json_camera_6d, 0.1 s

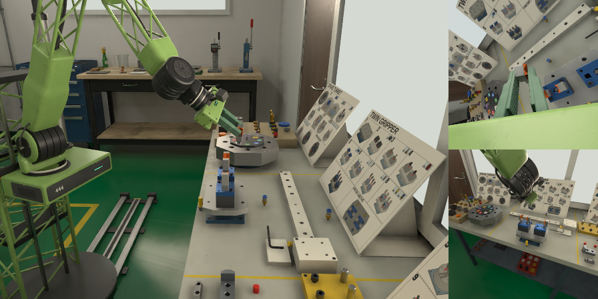R 48 -53 988, 76 56 35, -24 73 -64, 17. Camera 535, 0 -94 -35
{"arm": {"position": [0.048, -0.053, 0.988], "rotation": [0.610, -0.404, -0.682, -0.238, 0.727, -0.644], "gripper": 0.017}}

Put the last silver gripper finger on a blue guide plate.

{"arm": {"position": [0.037, -0.044, 0.969], "rotation": [0.616, -0.562, -0.552, -0.151, 0.603, -0.783], "gripper": 0.010}}
